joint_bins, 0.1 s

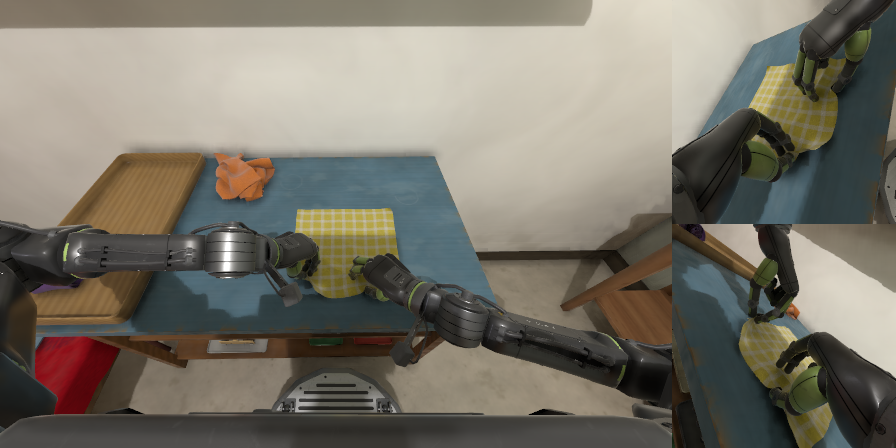R joints 24 55 -68 138 -3 -43 52, 342 -60 784, 32 28 -91, 67 61 42, 29, tips 15 25 124, 24 69 125, 6 69 125, -10 40 66, -21 39 59. L joints 71 48 -94 134 39 -62 55, 356 70 804, 0 0 -100, -75 66 0, 0, tips 16 -42 123, 24 -55 125, 6 -55 124, -10 -43 56, -22 -42 51. Torso joints 343. Base. Head 0 51. Camera 96 0 1305, 62 0 -78, 0 -100 0

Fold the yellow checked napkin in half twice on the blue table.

126 127 128 125 125 131 129 85 128 128 128 128 128 128 128 128 128 128 128 128 128 128 128 125 128 126 126 124 130 128 1 128 128 128 128 128 128 128 128 128 128 128 128 128 128 128 133 128 128 128 128 128
